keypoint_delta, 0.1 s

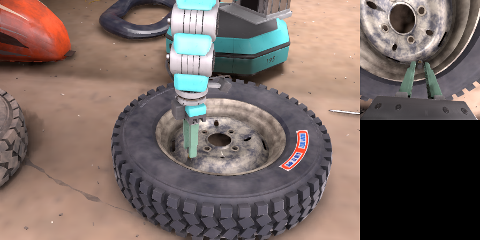R 27 592 742, 0 100 0, 34 0 -94, 23. Camera 714, 0 57 82, 100 -1 0

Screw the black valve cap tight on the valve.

R499500501486500488517499507
